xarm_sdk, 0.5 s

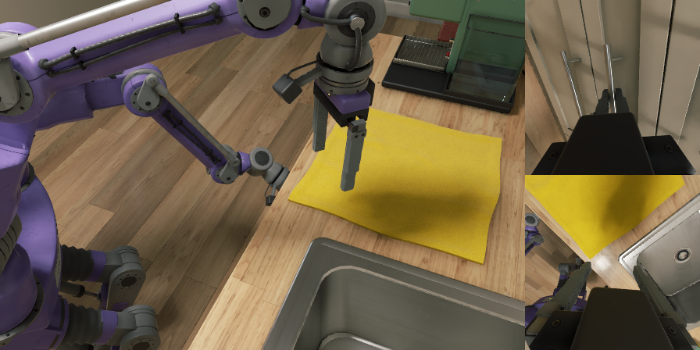R 470 -348 1050, 0 0 -100, 0 -100 0, 80. L 676 -12 505, 62 -61 -50, 35 -35 87, 12. Camera 187 -805 1532, 25 68 -69, 93 -36 -1
right.set_servo_cartesian([469.5, -347.7, 1050.0, -180.0, 0.0, 0.0])
right.set_gripper_position(850)
left.set_servo_cartesian([675.6, -11.8, 505.0, 119.8, 0.0, 45.2])
left.set_gripper_position(123)

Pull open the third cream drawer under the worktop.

right.set_servo_cartesian([469.9, -347.6, 1049.8, -180.0, 0.0, 0.0])
left.set_servo_cartesian([639.9, 23.9, 502.6, 125.1, 0.0, 45.2])
left.set_gripper_position(2)
